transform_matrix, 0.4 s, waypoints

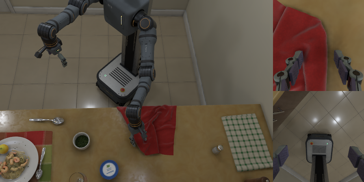R 607 27 231, 0 0 -100, 0 -100 0, 106. L 589 629 31, 16 42 -89, 95 -32 2, 60. Camera 918 759 1295, -39 -24 -89, -66 75 8
right matrix: 1.000 0.001 -0.002 0.607 0.001 -1.000 -0.002 0.027 -0.002 0.002 -1.000 0.231; gripper: 0.106
left matrix: 0.274 0.949 0.157 0.589 0.850 -0.315 0.422 0.629 0.450 0.018 -0.893 0.031; gripper: 0.060

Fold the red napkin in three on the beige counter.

right matrix: 1.000 0.001 -0.002 0.607 0.001 -1.000 -0.002 0.027 -0.002 0.002 -1.000 0.232
left matrix: 0.273 0.949 0.159 0.588 0.850 -0.316 0.421 0.629 0.450 0.020 -0.893 0.031; gripper: 0.032
